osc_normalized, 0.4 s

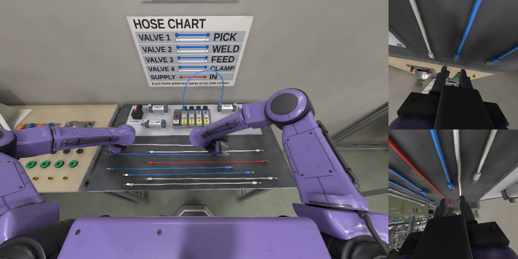R 433 -167 54, 1 -71 -71, 100 1 0, 32. L 440 454 54, 0 71 -70, -100 0 0, 32. Base. Head 0 54. Camera 123 0 684, 58 0 -81, 0 -100 0

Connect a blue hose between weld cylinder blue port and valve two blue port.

[-0.001, 0.037, -0.032, 0.000, 0.000, 0.000, 0.68, -0.006, -0.004, -0.032, 0.000, 0.000, 0.000, 0.32, 0.000, 0.000, 0.000, 0.000, 0.000]
